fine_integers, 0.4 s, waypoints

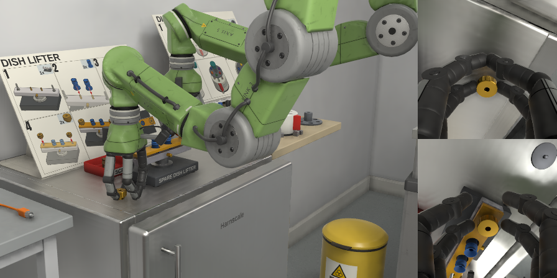R 516 -130 92, 0 0 -100, -91 -41 0, 32, tips 18 -24 146, 18 24 147, -18 24 147, -18 -24 147. L 480 120 18, 0 -1 -100, -25 97 -1, 0, tips 18 4 145, 18 -6 146, -18 -17 146, -18 17 146. Base. Camera -214 927 422, 51 -82 -27, -85 -53 1
51557,-13023,9181,26346,-17020,-3,3197,1844,-2381,14639,1842,2416,14670,-1842,2429,14655,-1842,-2382,14680,48030,12005,1757,3937,-31149,85,0,1830,368,14511,1842,-640,14553,-1842,-1749,14578,-1843,1733,14583,0,0,0

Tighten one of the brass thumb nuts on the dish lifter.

52407,-11762,9216,31183,-3826,-27,3207,1844,-2352,14691,1842,2430,14699,-1842,2397,14647,-1842,-2372,14685,48017,12027,1777,3938,-31153,86,0,1830,-1134,13705,1842,1669,13251,-1842,740,13478,-1842,-737,13489,3,-9,-1
